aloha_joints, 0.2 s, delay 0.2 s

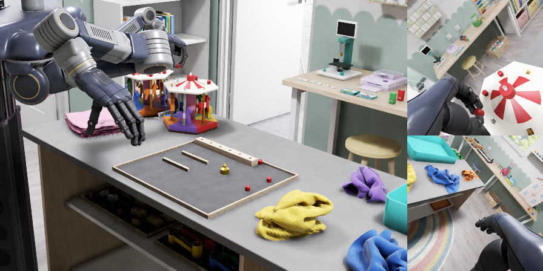R joints 3 106 62 109 -76 -112 -86, 297 -469 386, 1 0 -100, 94 -34 2, 96, tips 15 -12 123, 21 106 124, 4 106 125, -13 107 122, -28 104 102. L joints 91 69 -45 61 61 -76 -22, 349 722 243, 7 4 -100, -90 -43 -8, 8, tips 14 -35 125, 24 -59 125, 6 -58 125, -10 -42 57, -22 -41 53. Torso joints 577. Base. Camera 502 -1612 816, -2 94 -35, 100 3 2
[1.590, 1.213, -0.789, 1.061, 1.069, -1.321, -0.381, 0.08, 0.014, -0.035, 0.125, 0.024, -0.059, 0.125, 0.006, -0.058, 0.125, -0.010, -0.042, 0.057, -0.022, -0.041, 0.053, 0.060, 1.844, 1.077, 1.903, -1.327, -1.959, -1.506, 1.00, 0.015, -0.012, 0.123, 0.021, 0.106, 0.124, 0.004, 0.106, 0.125, -0.013, 0.107, 0.122, -0.028, 0.104, 0.102, 0.577, 0.000, 0.000, 0.000]

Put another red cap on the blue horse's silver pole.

[1.600, 1.134, -0.799, 1.064, 1.039, -1.267, -0.417, 0.00, 0.015, -0.043, 0.123, 0.023, -0.055, 0.124, 0.006, -0.055, 0.124, -0.010, -0.042, 0.057, -0.021, -0.040, 0.053, 0.060, 1.844, 1.077, 1.903, -1.326, -1.959, -1.506, 1.00, 0.015, -0.012, 0.123, 0.021, 0.106, 0.124, 0.004, 0.106, 0.125, -0.013, 0.107, 0.122, -0.028, 0.104, 0.102, 0.577, 0.000, 0.000, 0.000]
